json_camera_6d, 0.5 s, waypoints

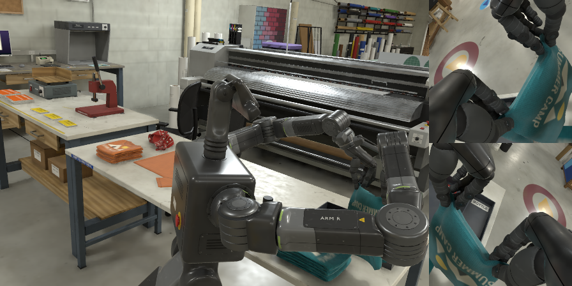R 509 164 1134, -11 93 35, 74 -16 66, 1, tips 9 36 125, 21 49 125, 4 54 127, -13 47 122, -27 49 110. L 479 141 1251, -8 97 24, -95 -14 26, 0, tips 19 -38 125, 21 -54 127, 3 -52 125, -13 -47 121, -28 -49 109. Base. Camera 778, 6 -95 -31
{"right": {"position": [0.509, 0.164, 1.134], "rotation": [-0.668, -0.331, 0.666, 0.736, -0.165, 0.656], "gripper": 0.001, "thumb": [0.009, 0.036, 0.125], "index": [0.021, 0.049, 0.125], "middle": [0.004, 0.054, 0.127], "ring": [-0.013, 0.047, 0.122], "little": [-0.027, 0.049, 0.110]}, "left": {"position": [0.479, 0.141, 1.251], "rotation": [-0.287, 0.214, -0.934, -0.955, -0.141, 0.262], "gripper": 0.000, "thumb": [0.019, -0.038, 0.125], "index": [0.021, -0.054, 0.127], "middle": [0.003, -0.052, 0.125], "ring": [-0.013, -0.047, 0.121], "little": [-0.028, -0.049, 0.109]}, "base": [0.000, 0.000, 0.000]}

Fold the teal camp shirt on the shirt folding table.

{"right": {"position": [0.501, 0.159, 1.136], "rotation": [-0.642, -0.338, 0.688, 0.759, -0.155, 0.632], "gripper": 0.000, "thumb": [0.019, 0.068, 0.111], "index": [0.019, 0.033, 0.118], "middle": [0.005, 0.043, 0.121], "ring": [-0.012, 0.048, 0.122], "little": [-0.028, 0.050, 0.110]}, "left": {"position": [0.477, 0.137, 1.254], "rotation": [-0.320, 0.208, -0.924, -0.944, -0.152, 0.293], "gripper": 0.000, "thumb": [0.018, -0.067, 0.111], "index": [0.019, -0.033, 0.117], "middle": [0.004, -0.045, 0.121], "ring": [-0.013, -0.047, 0.121], "little": [-0.028, -0.049, 0.109]}, "base": [0.000, 0.000, -0.001]}
